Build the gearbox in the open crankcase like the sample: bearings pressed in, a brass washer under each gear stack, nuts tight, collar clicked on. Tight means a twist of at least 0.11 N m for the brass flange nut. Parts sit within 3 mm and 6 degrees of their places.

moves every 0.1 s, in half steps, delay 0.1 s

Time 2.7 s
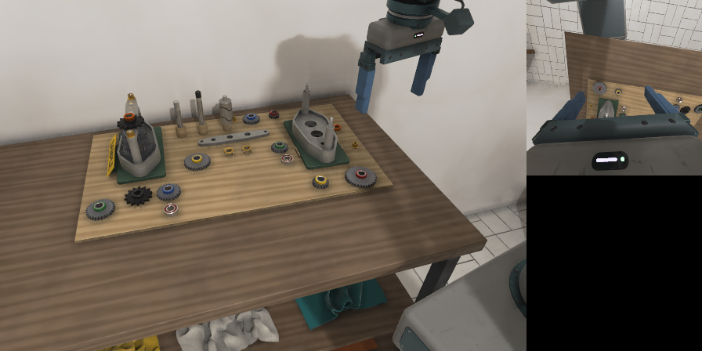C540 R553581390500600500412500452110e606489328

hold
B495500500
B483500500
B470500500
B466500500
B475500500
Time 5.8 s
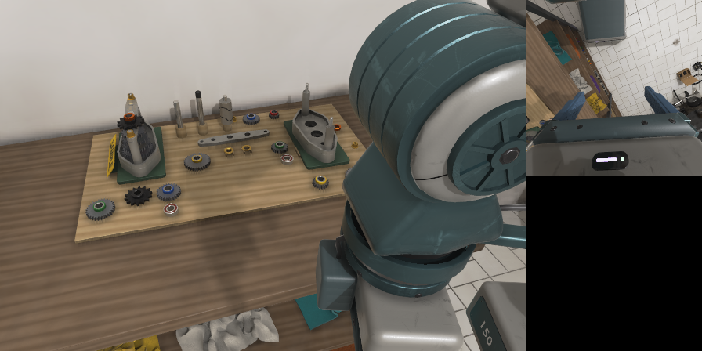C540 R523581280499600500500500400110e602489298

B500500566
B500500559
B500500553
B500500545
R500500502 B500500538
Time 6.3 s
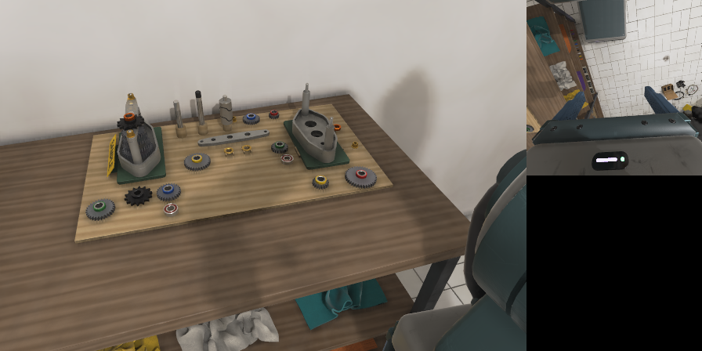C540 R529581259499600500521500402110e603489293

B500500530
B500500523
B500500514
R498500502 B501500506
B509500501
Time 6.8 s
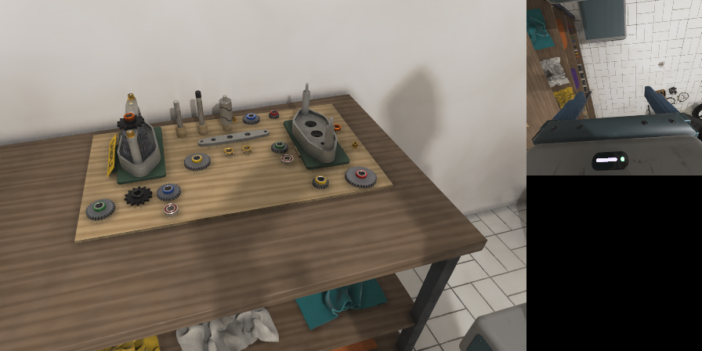C540 R532581253499600500528500404110e604489292

B524500499
B541500499
B552500499
B555500500
B550500500
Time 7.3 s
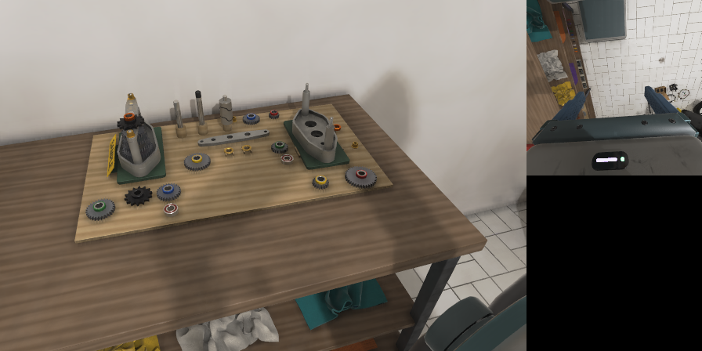C540 R513581248500600500528500404110e585489286

B538500500
B521500500
B507500498
B499500493
B498500486
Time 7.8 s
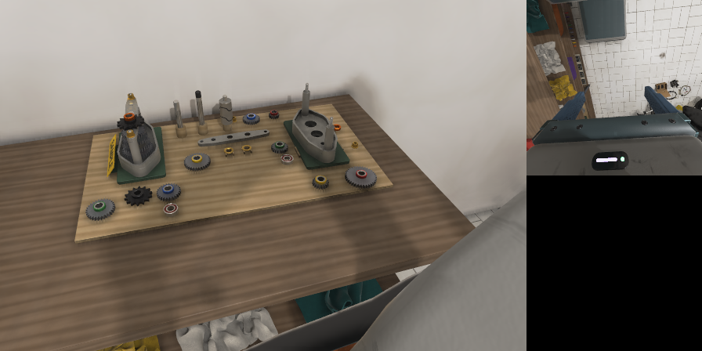C540 R503581245499600500527500404110e575489283

B499500477
B500500470
B500500463
B500500457
B501500451
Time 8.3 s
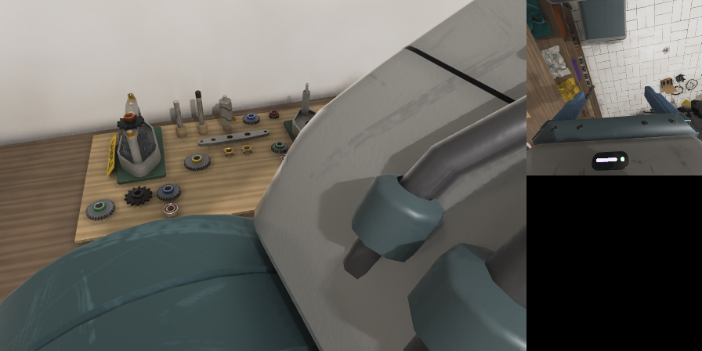C540 R499581256499600500517500401110e574489286

R498500502 B501500445
B500500439
B499500433
B500500429
B500500424
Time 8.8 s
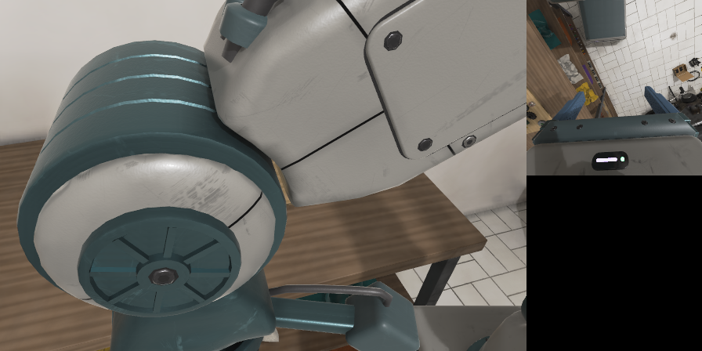C540 R494581275499600500497500400110e574489289

B500500420
B500500416
B500500414
B500500412
B500500410
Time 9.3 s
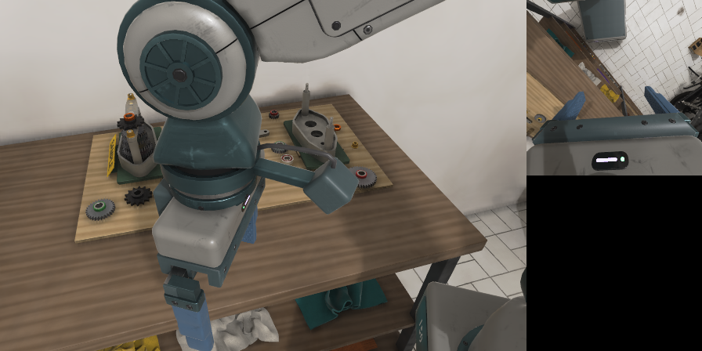C540 R493581308500600500466500406110e574489297

B500500409
R500500502 B500500408
B500500408
B500500409
B500500410
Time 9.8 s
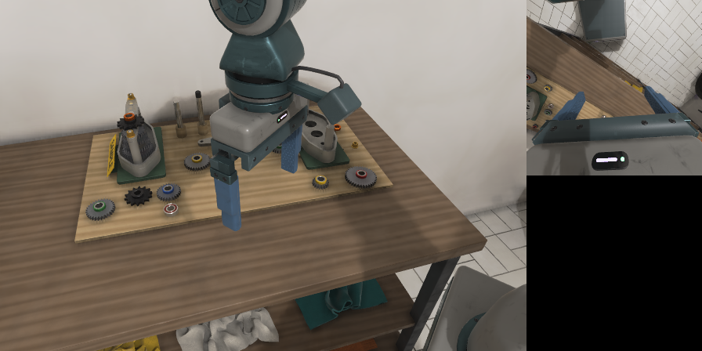C540 R504581339500600500438500421110e577489303

B500500412
B500500415
B500500418
B500500422
B500500426
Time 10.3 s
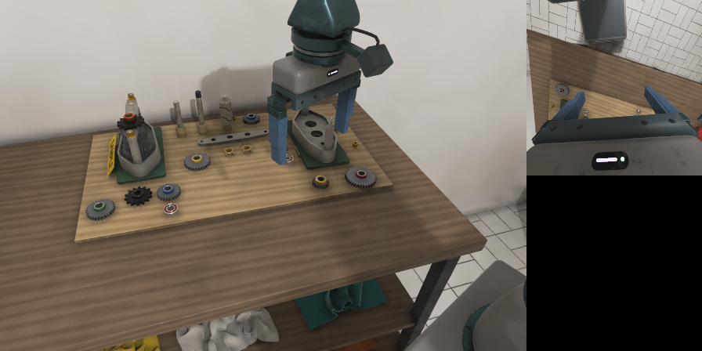C540 R522581363500600500418500443110e581489308

B500500431
B500500437
B500500442
R498500498 B500500449
B500500454
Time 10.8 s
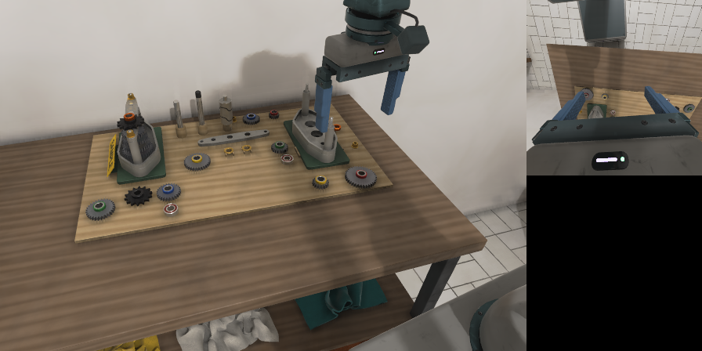C540 R539581378500600500408500462110e585489310

B500500462
B500500468
B500500476
B500500482
B500500490
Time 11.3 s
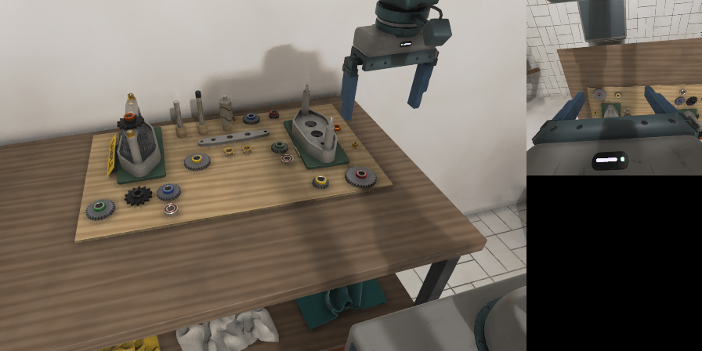C540 R549581383500600500404500472110e587489311

B503500496
B514500500
R498500500 B529500501
B540500501
B541500500
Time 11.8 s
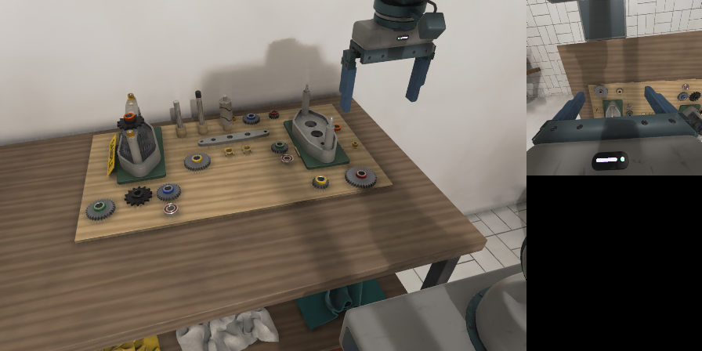C540 R546581393500600501404500473110e585489321

B531500500
B515500500
hold
hold
hold
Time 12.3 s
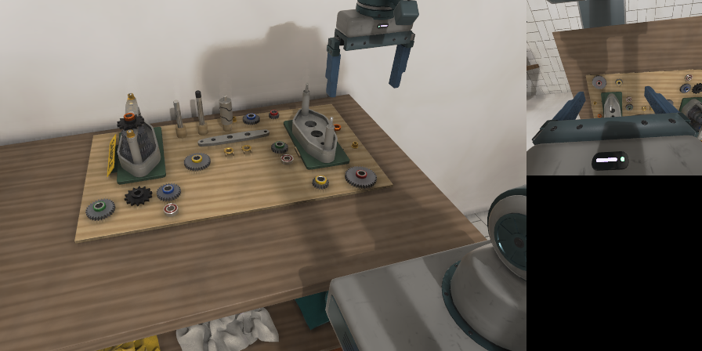C540 R544581400500600500404500473110e583489329

hold
hold
hold
hold
R498500502500496500500
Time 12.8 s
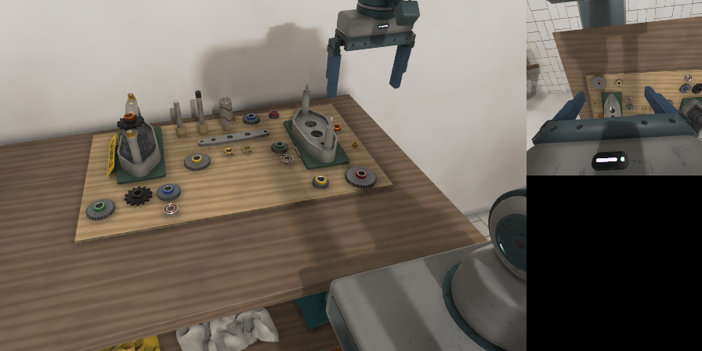C540 R544581400500600500404500473110e583489328

R495500505502488500500
R491500509502480500500
R488502512504472499500
R486502514504466499500
R482502517506458499500
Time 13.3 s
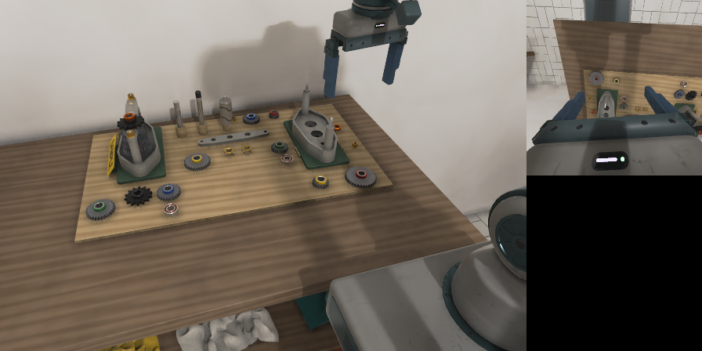C540 R542581402500600503411501455110e582489330

R477500521506450499500
R473500524508444499500
R469502526508438499500
R467504527510432499500
R464502529512428496500
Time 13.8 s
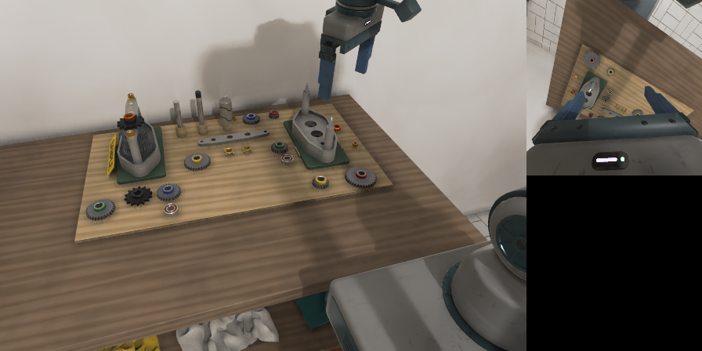C540 R535582409498600509444506417110e579490335

R461502528511424494500
R455502528511420492500e478506519
R454504529513416492500e476506519
R451504527515414490500e476506517
R451502527515414490500e478506519
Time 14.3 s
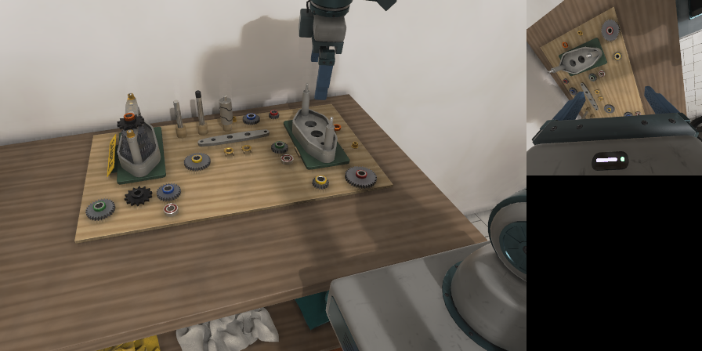C540 R525583415496599516505516401110e575491339

R449502527514414488500e476506519
R447504526516414486500e476508519
R447504524518416485500e476508515
R446504520518418485500e476508513
R448502519516420486500e476508513
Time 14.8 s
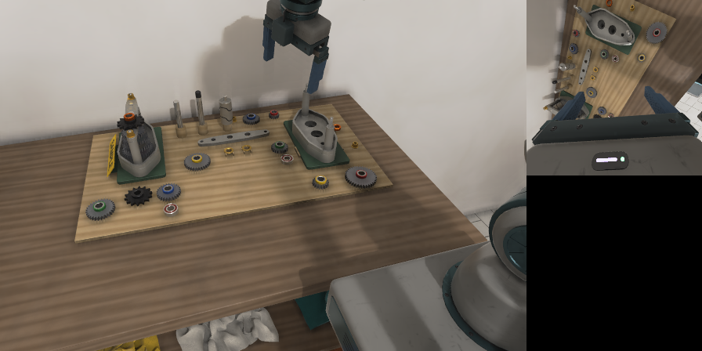C540 R511583422492596526577523441110e568493345

R448502515516422484500e476508513
R452502515516428484500e477508511
R453502511516432484500e479508509
R457502510516438486500e481508507
R459502510514444488500e483506506
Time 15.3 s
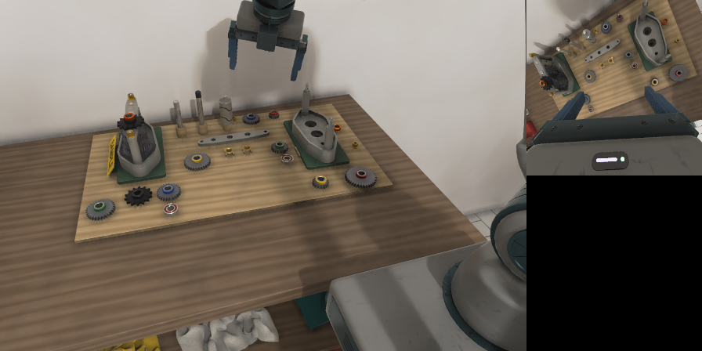C540 R498584426487594532599513501110e562495348

R465502507514450488500e483506506
R468502504512458488500e486506504
R474502502511466490500e488506504
R478502503507472493500e490504503
R486500502505480495500e492502501
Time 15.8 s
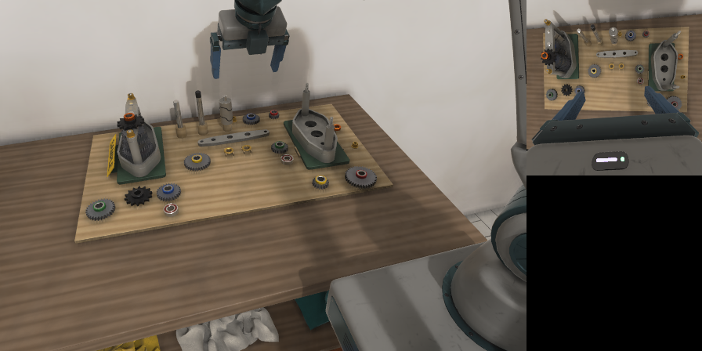C540 R491585427484592536593502537110e559497349

R492500501504488497500
R496500501502494498500
hold
R500500500500500500500
hold
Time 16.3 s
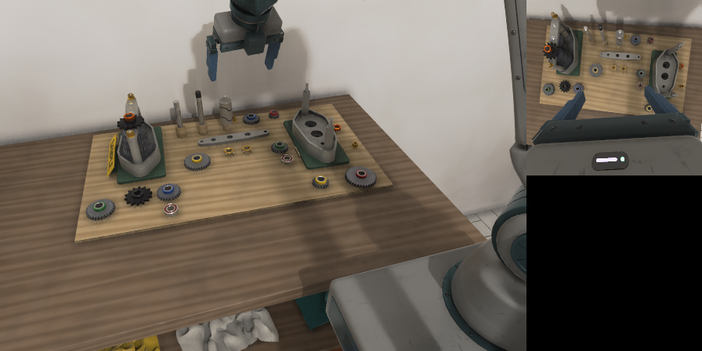C540 R490585428483592536591500542110e558497350

R500498500500500500460
R491498495500502500460
R480498485498504500460
R459516469496508499474
R444544459494512497500
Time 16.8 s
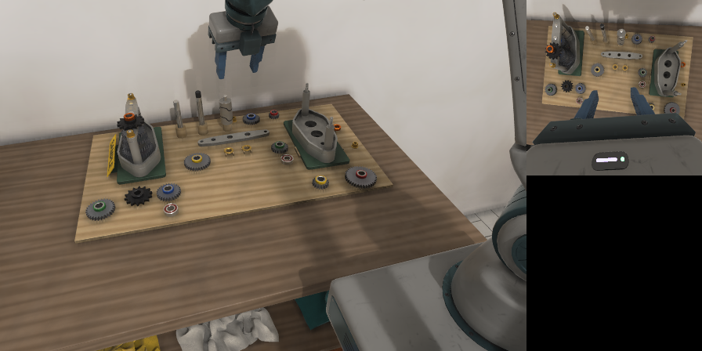C540 R486585425484592536592500540044e556498349

R433570453491514495500
R431578453492512497500
R435582455492512497500
R437584456494512499500
R439590456494512499500
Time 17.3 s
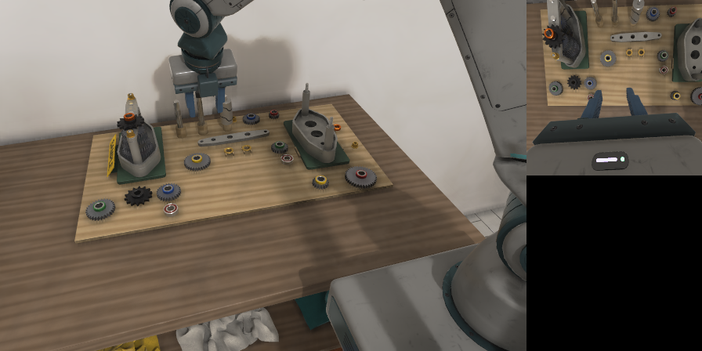C540 R469605413491595530596500529044e539507353

R442590458494512499500e427552500
R444592459492510499500e427556500
R444594459494510499500
R448598463494510499500
R455598466494508499500
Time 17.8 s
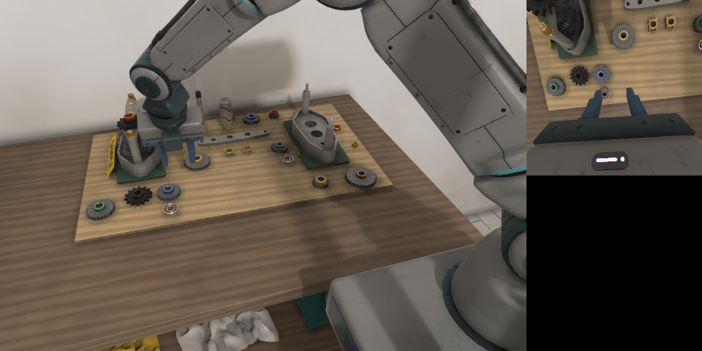C540 R454629403495597525598500519044e520522353

R466588476496506501500
R477574483498504500500
R491546491
R498520498
hold
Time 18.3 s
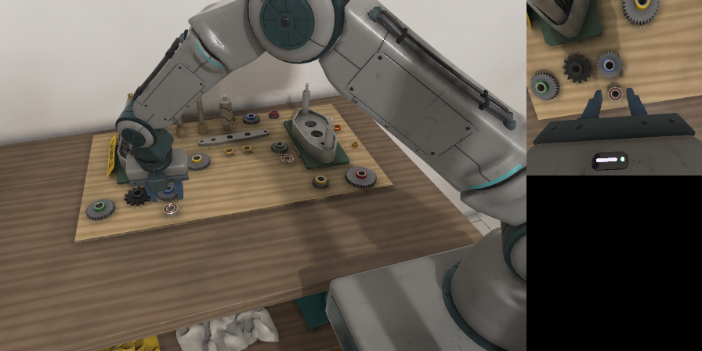C540 R449644399497597524599499516044e512532354

hold
R502510498
R503522495
R504530497
R500528500
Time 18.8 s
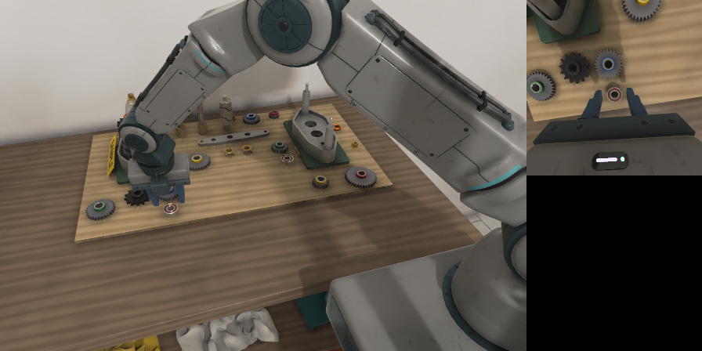C540 R449648399497597524599500516044e511534354

R500522500
R500516500
hold
hold
hold
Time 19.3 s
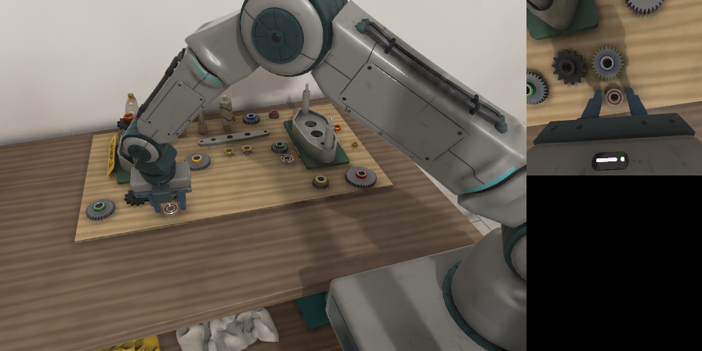C540 R449652399496597524599500516044e510536355

R502500500500500500460
R500500500500500500460
R500500500500500500469
hold
R504486501
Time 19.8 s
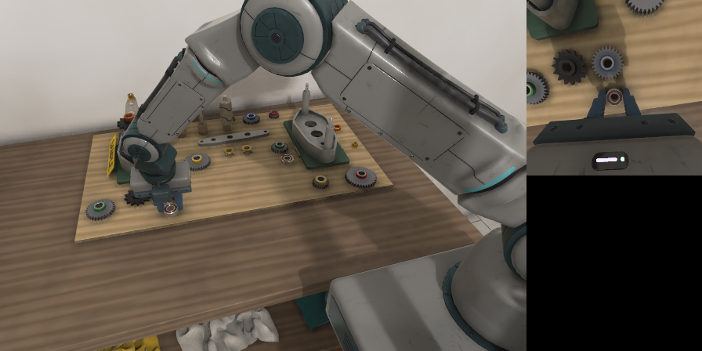C540 R449652399496597524599500516030e510536355

R511462507
R527444520
R552442539
R574452556e551448521
R587460563e554452525
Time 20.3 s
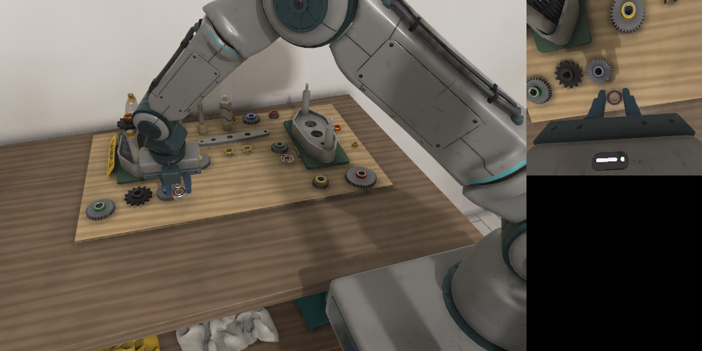C540 R459640406496597524599500516030e519526357

R590468564e556460528
R588472566e555466535
R590478568e555472535
R591480570e555474535
R593484570e555480535
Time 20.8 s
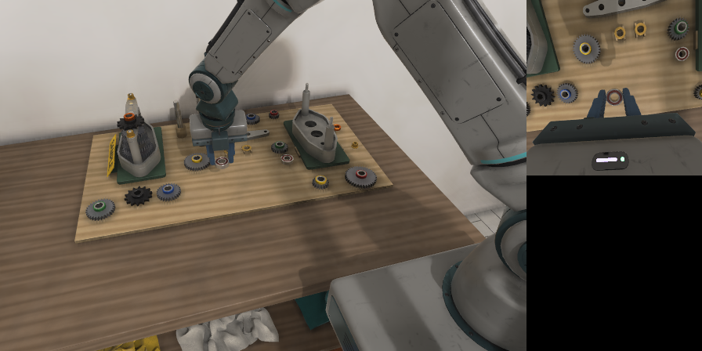C540 R482634422496597524599500516030e533517365

R593486570e553482535
R592490568e554488537
R591494570e554492539
R593498572e552498541
R593500572e552500541
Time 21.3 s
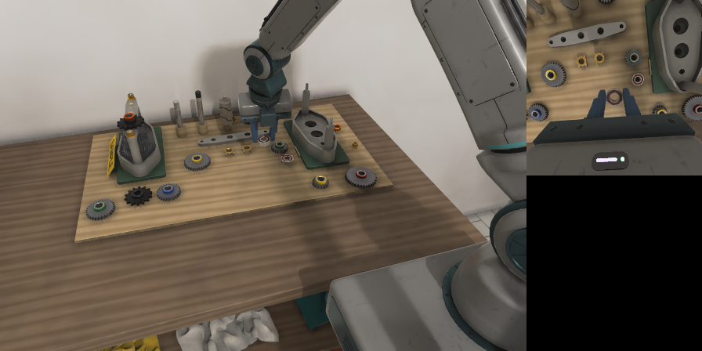C540 R505631440496597523599500516030e547514375

R592504568e552504541
R592508568e552508541
R592514568e552514543
R588522566e549522546
R574532556e543528545
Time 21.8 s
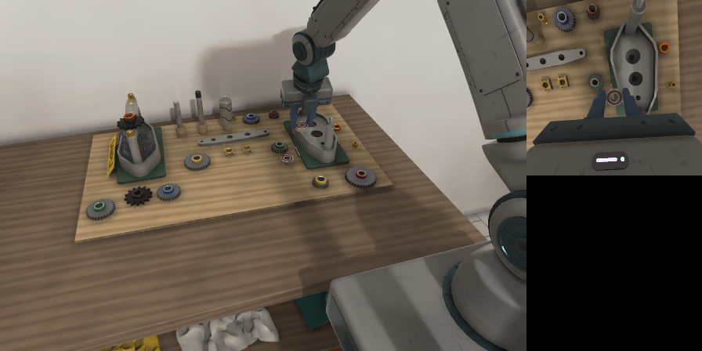C540 R529634457496597523599500516030e560517386

R552540539e534528542
R529534522e523522531
hold
hold
hold
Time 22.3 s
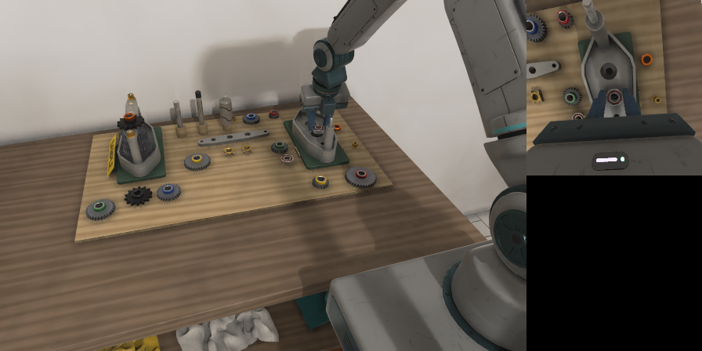C540 R536640463496597524599500516030e565522392

R500500500
R500502500
R497504496
R495506497
R497510496
R500512500
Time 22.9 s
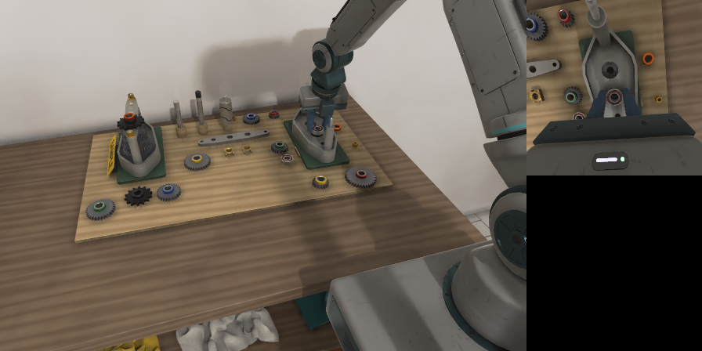C540 R535641462496597524599500516030e565522392

R500512500
R500508500
hold
hold
R500502500500500500515
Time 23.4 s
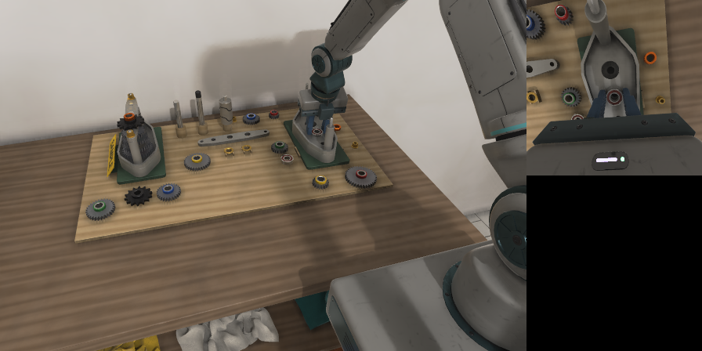C540 R535643462496597524599500516030e564523393

R500502500500500500509
hold
hold
R500496500
R500490500
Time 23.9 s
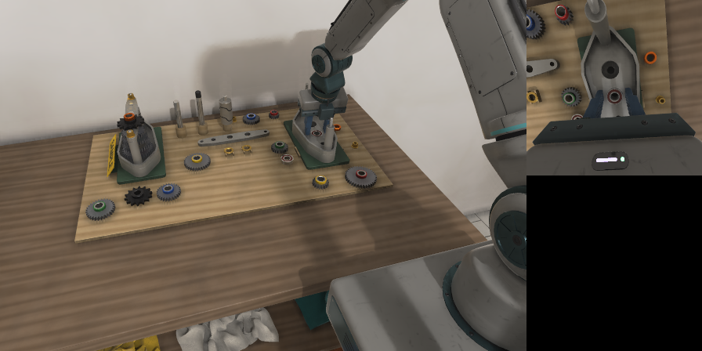C540 R535643462496597524599500516039e564523393

R500484502
R502484500
R500488500
R500494500
hold
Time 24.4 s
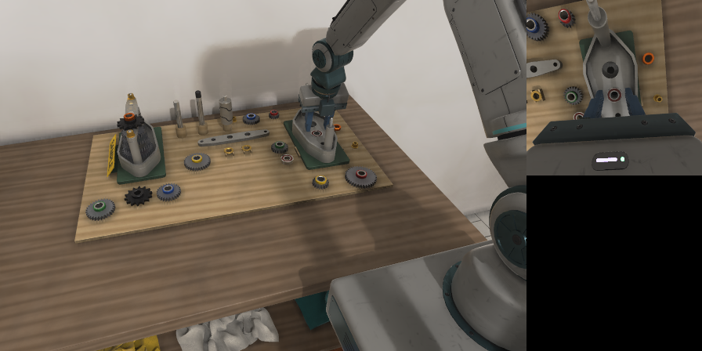C540 R535640462496597524599500516039e565521392

hold
hold
R500500500500500500469
hold
hold
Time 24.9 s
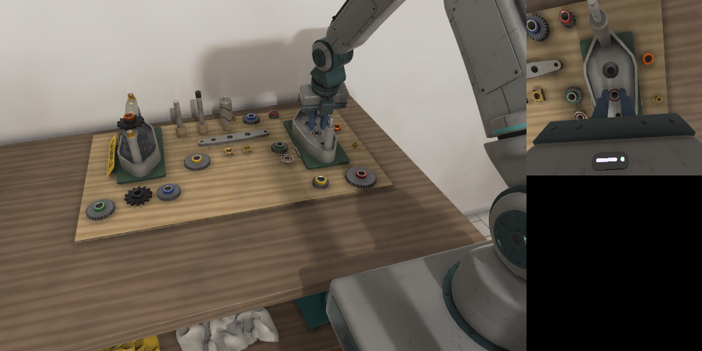C540 R535640462496597524599500516007e565521392

hold
R499500496
R500502488
R502506486
R503510492
R502514500
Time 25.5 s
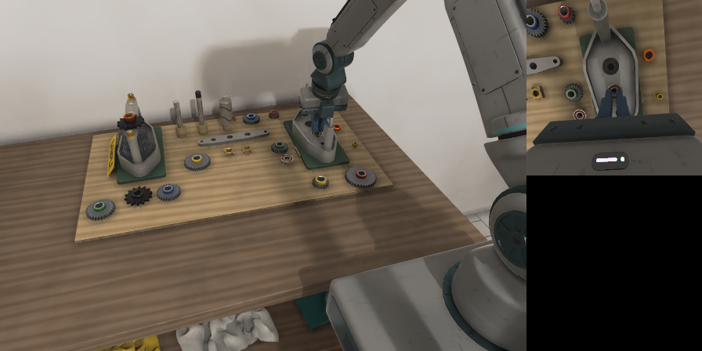C540 R536641460496597524599500516007e565521391

R500516500
R500514500
R500510500
R500512500
hold
